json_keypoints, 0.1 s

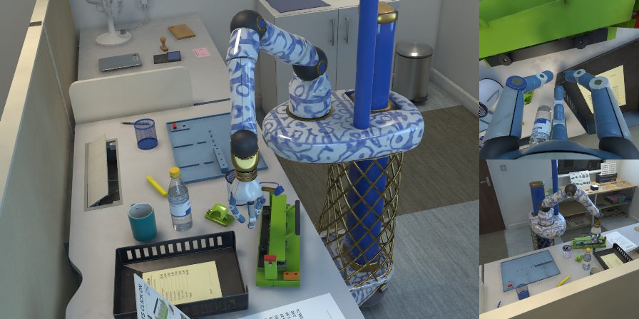R 365 374 126, 0 0 -100, 87 50 0, 22, tips 0 -19 146, 17 10 147, -17 9 147. Base. Camera 595 1566 1106, -15 -83 -54, -97 22 -6
{"arm": {"points": [364.3, 374.0, 245.8, 346.5, 363.5, 125.7, 383.3, 384.5, 125.9], "thumb": [0.0, -19.4, 146.4], "index": [16.6, 9.7, 146.9], "middle": [-16.6, 9.2, 146.7]}, "base": [0.0, 0.0, 0.000]}

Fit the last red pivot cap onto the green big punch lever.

{"arm": {"points": [375.0, 314.6, 243.3, 355.2, 304.5, 123.4, 394.1, 323.1, 123.2], "thumb": [0.0, -19.6, 146.4], "index": [16.7, 9.6, 146.9], "middle": [-17.0, 9.5, 146.7]}}
